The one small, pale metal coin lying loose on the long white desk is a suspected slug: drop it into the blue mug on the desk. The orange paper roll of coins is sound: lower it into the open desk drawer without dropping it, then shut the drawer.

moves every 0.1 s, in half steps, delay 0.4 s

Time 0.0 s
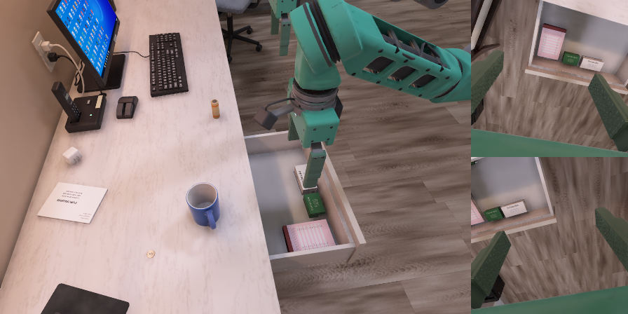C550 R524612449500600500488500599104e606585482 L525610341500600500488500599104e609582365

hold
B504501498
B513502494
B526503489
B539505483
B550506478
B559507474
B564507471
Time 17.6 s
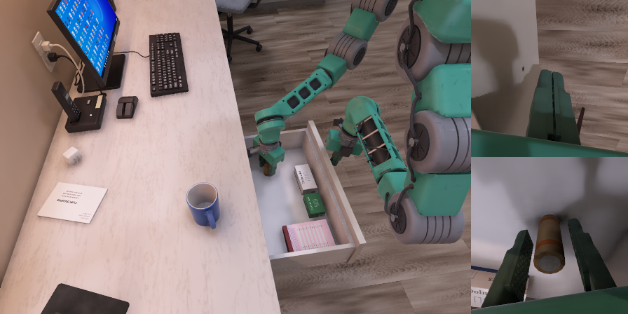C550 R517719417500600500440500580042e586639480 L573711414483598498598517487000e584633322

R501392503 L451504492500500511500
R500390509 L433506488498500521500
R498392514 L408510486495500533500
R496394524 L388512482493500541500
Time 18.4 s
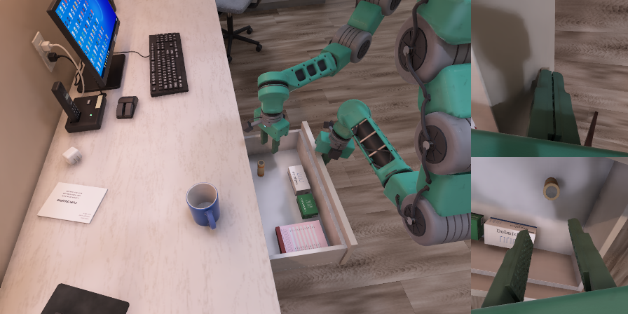C550 R518690418500600499440500580042e588634482 L562712412474597497596525486000e591633323

L387508484494500543500e523518532
L387508484494500543500e523520538
L389506485494500543500e520522544
L389506485495500541500e517524551
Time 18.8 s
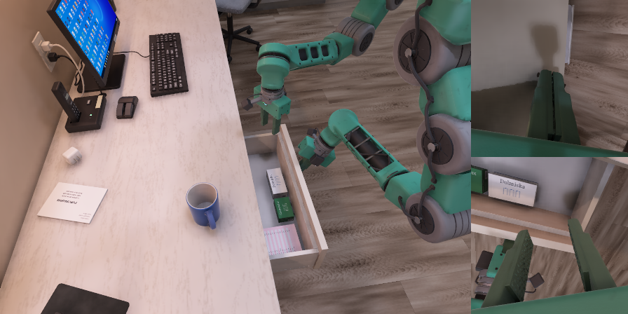C550 R519672424500600499440500580042e589628484 L538715409447585493585551485000e596636326

R498500499 L389506485493500541500e514526558
L384506485495500537500e509528565
L384504485496502533500e502528571
Re500498500 L396502488499500523500e499524563
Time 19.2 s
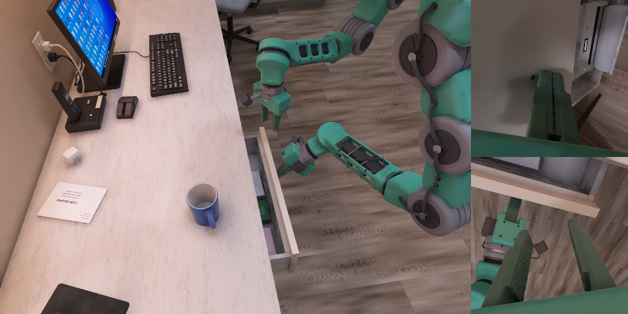C550 R518670424500600500440500580042e589628484 L518716406426567490568572483000e601639333

L417500490499500513500
L446498494
L468498497
L481498498
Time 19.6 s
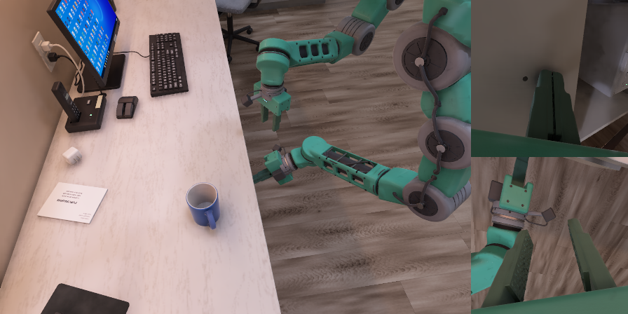C550 R519670424500600500440500580042e589628483 L499718404414549488551584480000e603644344

L486498498
L487498499
hold
hold
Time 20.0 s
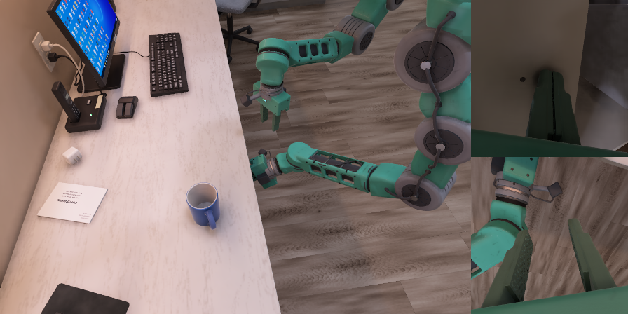C550 R518670424500600500440500580042e589628484 L485718402410542488544587479000e602647352

hold
hold
R494500499
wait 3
L512494503500500500535
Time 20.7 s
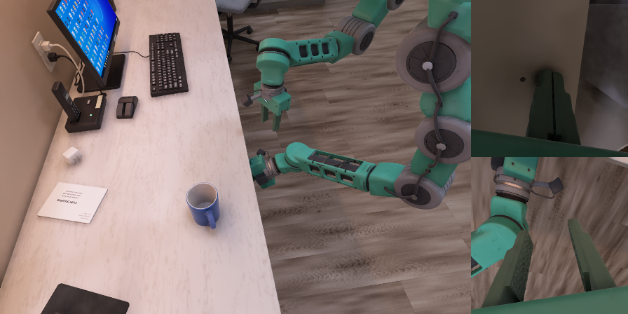C550 R519670424500600500440500580042e589628483 L484718402410542488544587479000e602647353

L536490507
R498498499 L568486510
L585484511
L577486509
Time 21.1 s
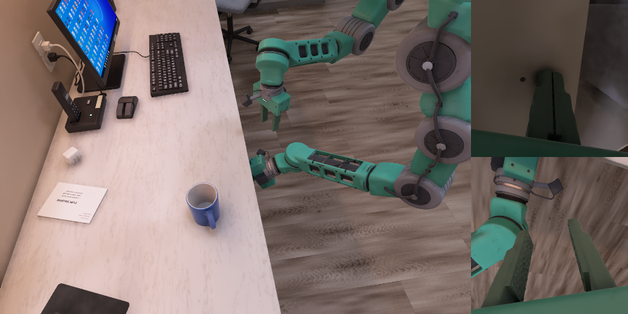C550 R518670424500600500440500580042e589628483 L484718402410542488544587479000e602647353

L555488509
L526494505
hold
L502500501
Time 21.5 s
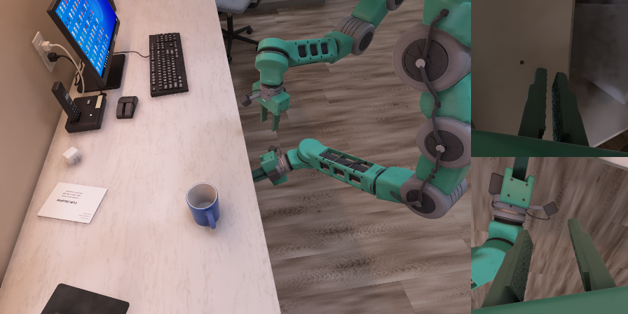C550 R518670424500600500440500580042e589628483 L496715403410543488544587479013e603645345

hold
hold
hold
hold
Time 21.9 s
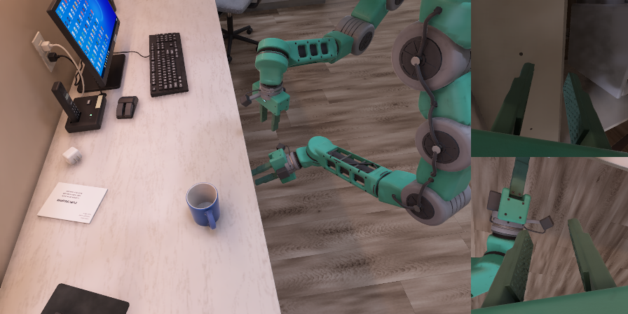C550 R518670424500600500440500580042e589628483 L501714404410542488544587479035e601643340

hold
hold
hold
hold
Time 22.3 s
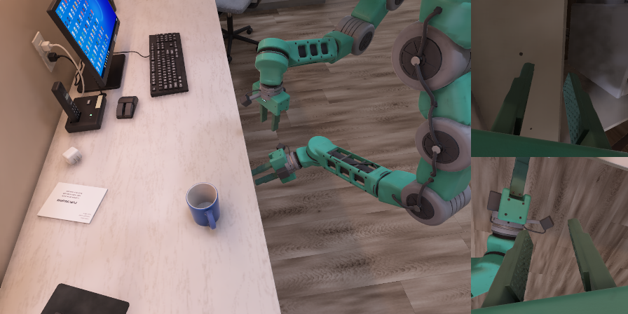C550 R518670424500600500440500580042e589628483 L501714404410542488544587479035e601643340

hold
hold
hold
hold
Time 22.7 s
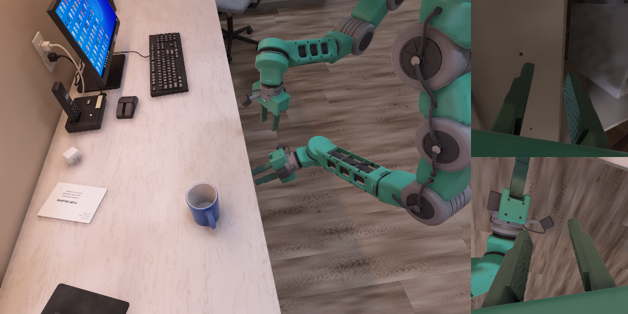C550 R518670424500600500440500580042e589628483 L501714404410542488544587479035e601643340

done
